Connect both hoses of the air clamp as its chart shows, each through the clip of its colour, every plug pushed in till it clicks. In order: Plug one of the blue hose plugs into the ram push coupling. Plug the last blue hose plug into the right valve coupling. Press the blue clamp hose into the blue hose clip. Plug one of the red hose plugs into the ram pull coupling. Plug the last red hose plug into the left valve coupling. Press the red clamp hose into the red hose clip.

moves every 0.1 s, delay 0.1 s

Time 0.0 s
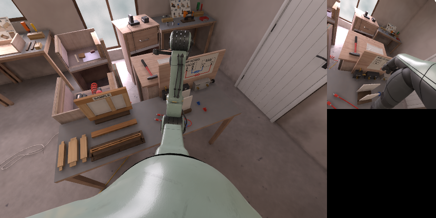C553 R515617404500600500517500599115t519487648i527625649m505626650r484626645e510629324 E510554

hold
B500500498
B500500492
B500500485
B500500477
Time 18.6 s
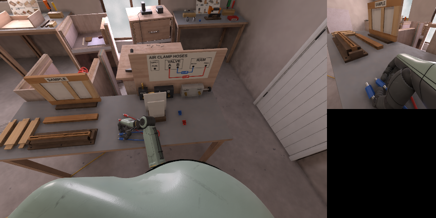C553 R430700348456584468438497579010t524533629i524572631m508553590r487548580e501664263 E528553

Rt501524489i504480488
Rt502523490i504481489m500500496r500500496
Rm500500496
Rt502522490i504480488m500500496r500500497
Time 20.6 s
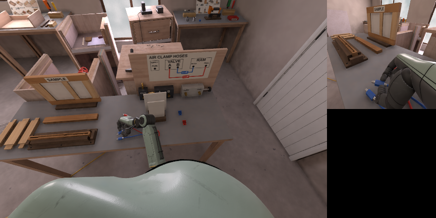C553 R430692348454584470441496580003t521540628i524569631m508555575r486552567e501664262 E528553

R515466497500513501500t504513494i503487493
R521460496499516502500t504516492i503485491
R528458497499517502500t504518491i504483490
R534459498499516502500t504521490i503481488
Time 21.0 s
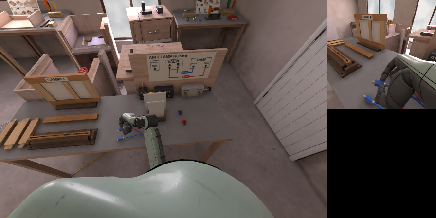C553 R437677347448583480458496591003t521540628i526569631m508555575r486552567e503665256 E528553

R540463501499514502500t504523488i503479486
R544469503498511502500t505524486i505478485
R548476504498509502500t505524487
R552481505499508502500
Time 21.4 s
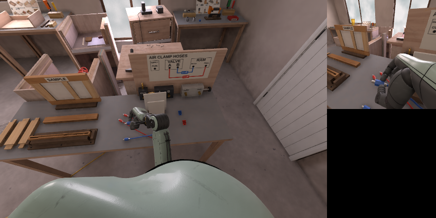C553 R454661348442581491479496598002t521540628i525569631m508555576r486552567e505665253 E528553

R555487504499507501500
R556493504499506501500
R557497505500506500500
R557499507500506500500
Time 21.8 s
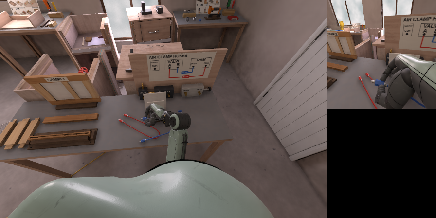C553 R480654350438579499493496600002t521540628i525569631m508555576r486552567e508665255 E528553

R557500508499506499500
R557501508499506499500
R555502508500506498500
R553502508500507498500
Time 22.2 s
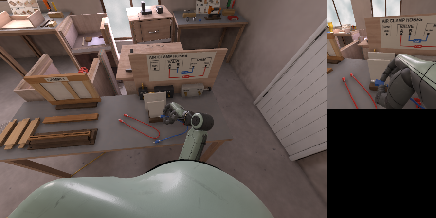C553 R505654354438579504503496600002t521540628i525569631m508555576r486552567e514664260 E528553

R547502507499506498500
R538502505499505498500
R528501503500503498500
R518500502500502498500
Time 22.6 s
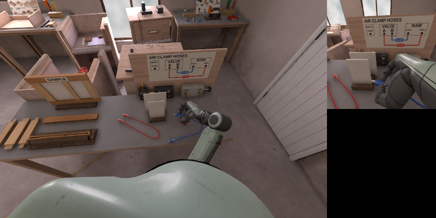C553 R523655356440580509511497599002t521540628i525569631m508555576r486552567e519663263 E528553

R510499501t504521488i504479487
Rt503517491i503483490m500500498r500501499
Rt503513494i502487493r500501498
Rt503511495i501489494m500500499r500501499
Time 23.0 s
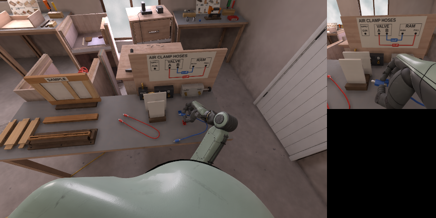C553 R528655357441580510512497599002t521540628i525569631m508555575r486552567e521663265 E528553

hold
Rm500500501r500500501
hold
hold
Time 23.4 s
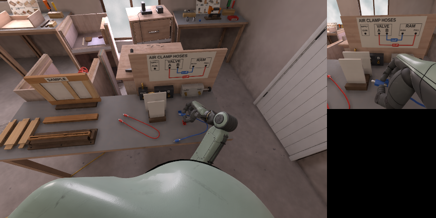C553 R528655357442581510512497599003t522540628i524569631m508555574r486553566e521663265 E528553

hold
R503500505500501500500
R507499511500501499500
R513497520500501498500
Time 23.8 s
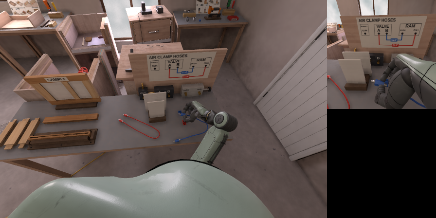C553 R528655358442581510513497599003t522540628i524569631m508555575r486552567e521662265 E528553

R519497528500503498500
R523502535499507497500t502513494i502488493m500499501r500499501
R525508539499511497500t502515493i503486492
R524516539500515497500t503518491i504483490
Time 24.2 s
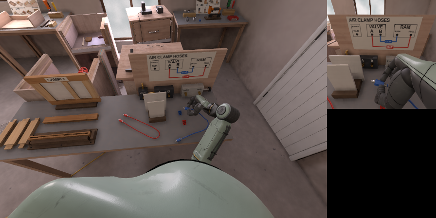C553 R536655370445582512518497598003t522540628i524569631m508554575r486552567e526659274 E528553

R523524536500518496500t503520490i504481489
R519532531500518496500t504522488i505479487
R515538526500517497500t504524486i505477485
R510543520500515497500
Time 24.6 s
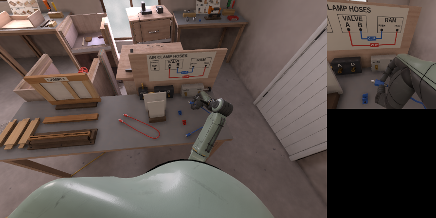C553 R547665386452585523540498592002t521540628i524569631m508554576r486552568e526658278 E528553

R507544514500513497500
R504542509500510497500
R502537507500507498500
R500530504500505499500
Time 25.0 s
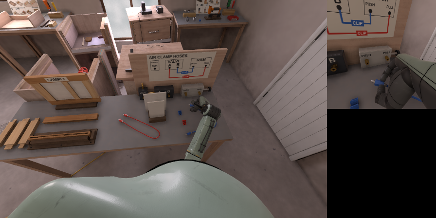C553 R551684394459586530556497583002t521540628i525569631m508554576r486552568e522660276 E528553

R500525502
R499520500
R499515500501501499500t503520489i504480488m500501499r500501499
R500510501t503517491i503484490
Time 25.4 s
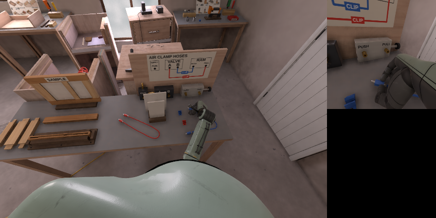C553 R551695395461587532559497581002t521540628i525569631m508554576r486552568e521660274 E528553

R500506501t502512494i502488493
Rt502511495i502489494
hold
hold
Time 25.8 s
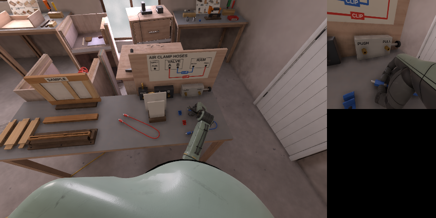C553 R551698396462587533560496580002t521540628i524569631m508555575r486552567e520660274 E528553

Rt501506497i500494497
Rt500500499i499500500
Rt500499500
Ri500501500
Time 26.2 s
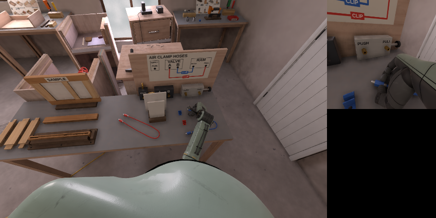C553 R551698396462587533560496580004t521539628i524569632m508555575r486552567e520660274 E528553

Rt500499500
Ri500501499
Rt500495500i499505499m500500501r500500501
Rt501494501i499508499m500499506r500498505
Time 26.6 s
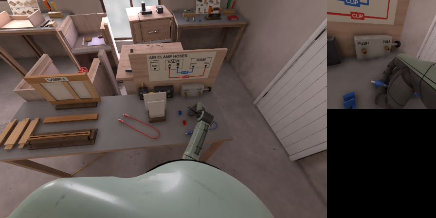C553 R551698396462587533560496580006t521537629i524571632m508555575r486552567e520660273 E528553

Rt501497500i499506499m500497509r501496508
Rt501501500i500502500m500500508r500498506
R500502500500498501500t501503500m500500507r500499507
R499504501501496503500m500500506r500499506
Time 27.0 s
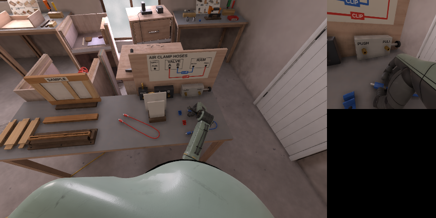C553 R551698396462587533560496580013t522533629i523577630m508552583r486549574e520660273 E528553

R498505502502496503500
R498505502t500501500
R499504501m500500501
hold
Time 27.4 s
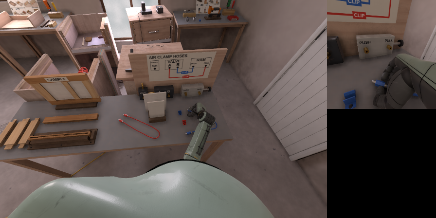C553 R550700396458585532556496583010t523536629i524577631m508552589r486548579e521660274 E528553

hold
R499503501t499502500i500496500
Rt499504500i500495500
Ri500495500
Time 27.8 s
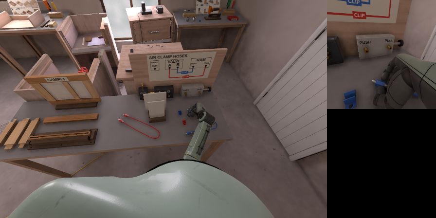C553 R550700397458585532556496583009t523536628i524576631m508552589r486548579e521660275 E528553

Ri501495500
Rt499497501i500497500
Rt501506497i502491495m500500499r500500499
Rt501516492i503483490m500500496r500500497
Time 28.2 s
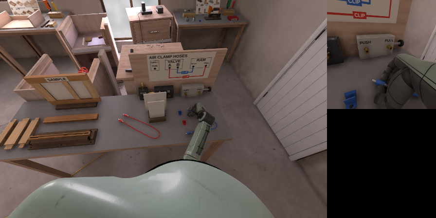C553 R550700397458585532556496583004t523538628i524571632m508552589r486548579e521660275 E528553

Rt503524487i505478485r500500496
Rt502523488m500500496
Ri504479487m500500496r500500497
Rm500500496r500500497
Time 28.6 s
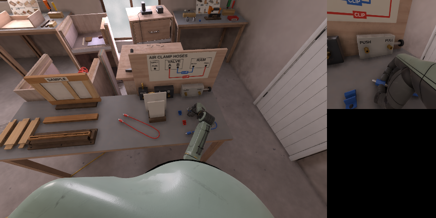C553 R550700397458585532556496583002t523540627i525569629m508552585r486548576e521660275 E528553

Rt502523488m500500496r500500497
R500501499i504478487m500500496r500501497
R500499499t503523488r500501497
R500495500500502500500i504478486m500500497r500501497
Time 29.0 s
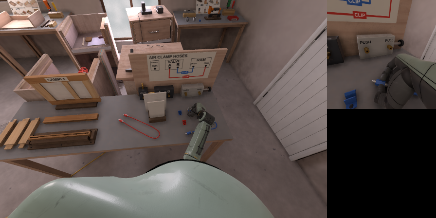C553 R550700397458585532556496583001t522540628i525569630m508553580r486548572e521660274 E528553

R500490502499505499500t503522488i504480487m500501497r500501497
R498486504497511498500t503518491i504483490m500501497r500501497
R496484506496517497500t502513494i502487493m500501497r500501497
R496485508496521496500t502514494m500501498r500501498
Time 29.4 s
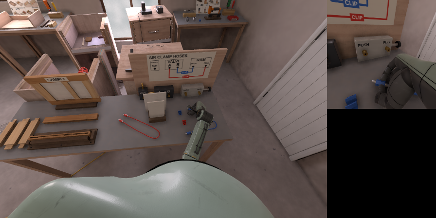C553 R549695398464586535566498575002t522540628i524569630m508554576r486550568e518660275 E528553

R496487510496523496500t502517492i503484491m500501500r500502499
R495489513497525497500t503520489i504481488
R494492515498526498500t504523488i505479487m500500501r500501501
R493495517499526498500t505524487i503479486
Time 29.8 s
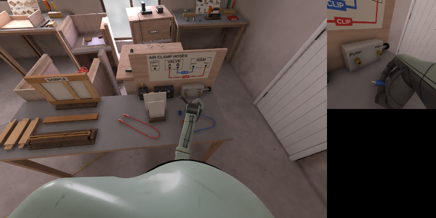C553 R549691402479589540586498551003t521540628i526568630m508555575r486552566e515659279 E528553

R493496519500524499500
R493498520500520500500
R495499520500514500500
R497499518500509499500
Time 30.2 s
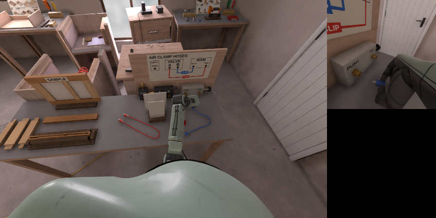C553 R547689410494589544598497518002t521540628i524568630m508554575r486552567e511655290 E528553

R498500512500505500500t505523487
R498500506t504520489i504481489
R500500502t504516492i503485492m500500499r500500499
Rt503512494i502489494m500500498r500501498
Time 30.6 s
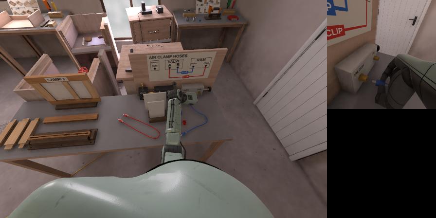C553 R546689416498589545600497509002t521540628i524568630m508554575r486552567e510651298 E528553

R500500500t503511495i502490495m500500499r500500499
hold
hold
R500500501500502499500
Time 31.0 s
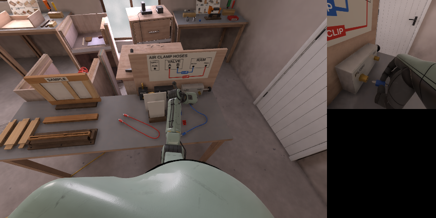C553 R546689416498589545600497509003t521539628i525568630m508554574r486552566e510651298 E528553

R499500503500505499500
R498501506500506499500
R498501507500506499500
R499501505500504500500m500500501r500500501
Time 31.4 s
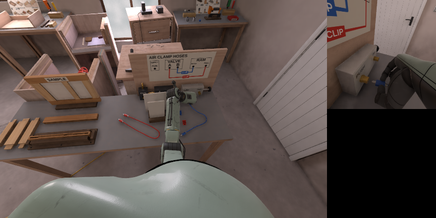C553 R546690418503589545600496502003t522539628i525568630m508554574r486552566e509648302 E528553

R499500503500502500500
hold
hold
hold
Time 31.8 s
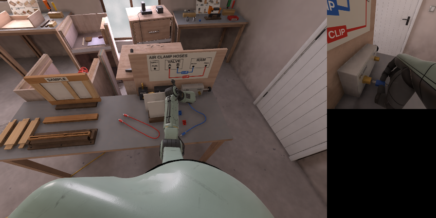C553 R546690419504589545600495499003t522539628i525568630m508554575r486552567e509647303 E528553

R501500500499501500500
R501500501
R500499503499501501500
R500500504
R500500505
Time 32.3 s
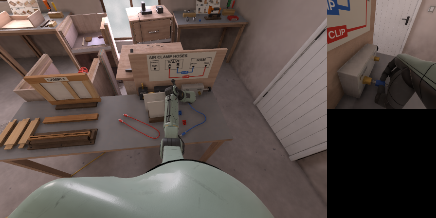C553 R546690420504590544600496498003t522539628i525568630m508554575r486552567e509646305 E528553

R500500505
Rt504514493i502488493
Rt504517492i502486492
Rt505519490i503484490
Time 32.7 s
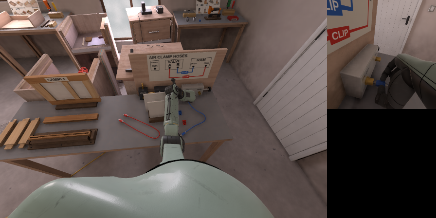C553 R546690421504590543600496498003t521539628i525568630m508554575r486552567e509645307 E528553

Rt505521489i503482489
R500500501t506524486i505479487
R499499504499501500500
R498498506
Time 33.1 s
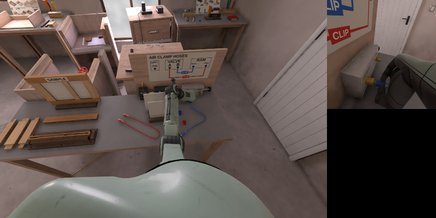C553 R545690421504590543600496498002t521540628i525568630m508554575r486552567e509644308 E528553

R497498509498502500500
R497497511498502500500
R496497511498502499500
R495497510
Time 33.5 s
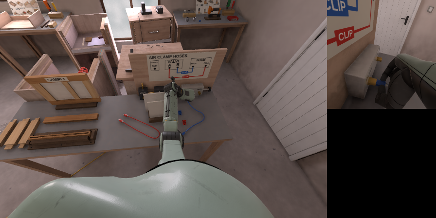C553 R545690424505591541600496496002t520540628i524568630m508554575r486552567e508641311 E528553

R495497510t505523488i505478486
hold
R497497507
R498498504
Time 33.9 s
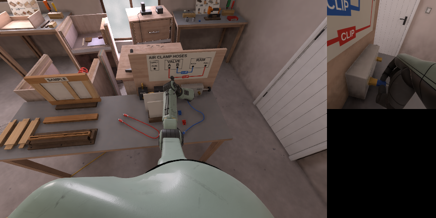C553 R544689424506592540600495494002t519541628i524569631m508554575r486552567e507640313 E528553

R499499502
R499499500
R499499500499500500500
R500499500
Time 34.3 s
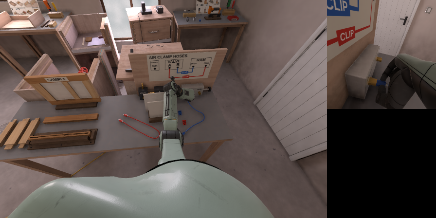C553 R545689423506591540600496495002t520540628i524569631m508554575r486552567e508641311 E528553

hold
hold
Rt504520489i504482488
Rt503514493i503487493
Rt501505498i501495498
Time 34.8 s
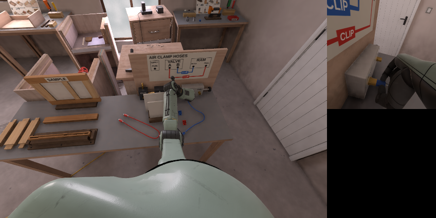C553 R545689423506592539600496494002t520540628i524568630m508554575r486552567e508641311 E528553

Rt500499500i499500500
Ri499500500
Rt500499500i499500500
Ri500500499
Rt500497499i499502499
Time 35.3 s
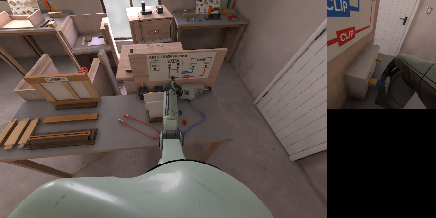C553 R545689423506592539600496494005t520538629i524570631m508554575r486552567e508641312 E528553

Rt501493501i499508499m500499504r500498504
Rt502491501i499512499m500499507r500498506
Rt502496500i499509500r500499506
Rt502500499i500503500m500500507r500499507
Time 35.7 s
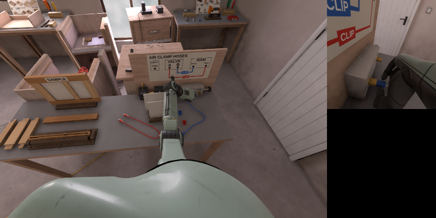C553 R545689423506592539600496494017t521531630i523580630m508553580r486550571e508641312 E528553

Rm500500507r500499506
Rm500500506r500498505
R500499499t500501500m500499504r500499503
R500496498
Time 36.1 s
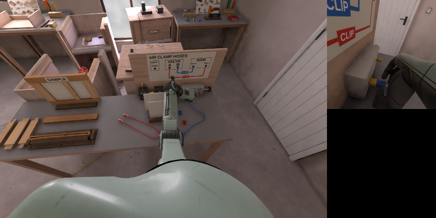C553 R545689423506592539600495494016t522532628i523580630m508553588r486549578e508641312 E528553

R500493497
R501490496500499500500
R502487492501495500500
R503484488502491500500
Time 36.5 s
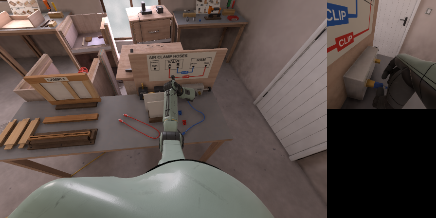C553 R545685421506592540600496496015t522532628i523580630m508552589r486548579e508642310 E528553

R504485483503486499500
R504487479504482498500
R504490474504479499500
R505491470504475499500
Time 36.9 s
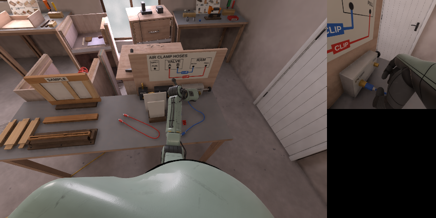C553 R546679414497590544598493519015t522532628i523580630m508552589r486548579e510651297 E528553

R505493466504472498500
R502495466503472498500
R500497468503473499500
R499500469502473499500
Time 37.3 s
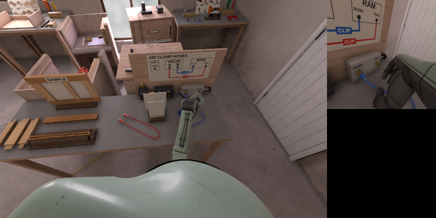C553 R546676399482588544582489556015t522532628i523580630m508552589r486548579e514660277 E528553

R499502468501473499500
R499503468501473499500
R498505467500472499500
R497507466499471500500
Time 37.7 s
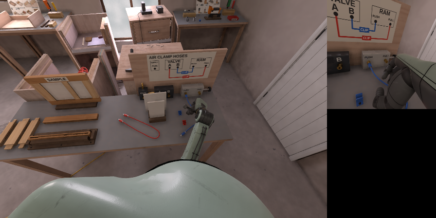C553 R545677384468588535552486584015t522532628i523580630m508552589r486548579e516663266 E528553

R496510464498469500500
R495512461497466500500
R494514459496464501500
R494518459495465502500
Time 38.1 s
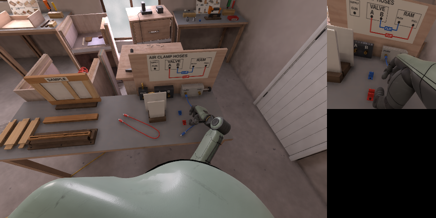C553 R542681367457589514507488599015t522532628i523580630m508552589r486548579e519663263 E528553

R495521463494469502500
R496521470494476502500
R497517478494483502500
R497513486496490502500
